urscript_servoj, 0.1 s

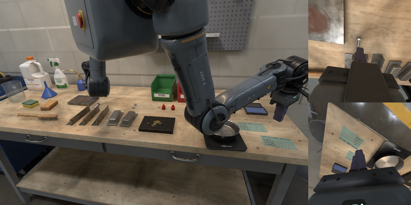R joints 14 1 7 95 20 -102 -111, 520 -307 151, 13 7 -99, -99 9 -12, 0. L joints -11 -9 73 109 49 -101 -80, 26 564 72, 0 0 -100, 65 -76 -1, 0. Torso joints 653. Base. Camera -197 -545 534, 47 77 -44, 84 -54 -5
servoj([0.2419, 0.0135, 0.1172, 1.6516, 0.3433, -1.7873, -1.9340]) # right
rq_move(255) # right
servoj([-0.1977, -0.1495, 1.2717, 1.8979, 0.8471, -1.7575, -1.3988]) # left
rq_move(255) # left
set_torso([0.653])
set_base([0.000, 0.000, 0.0000])

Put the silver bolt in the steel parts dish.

rq_move(146) # right
servoj([-0.1653, -0.1517, 1.2967, 1.8638, 0.8474, -1.7209, -1.4197]) # left
rq_move(157) # left
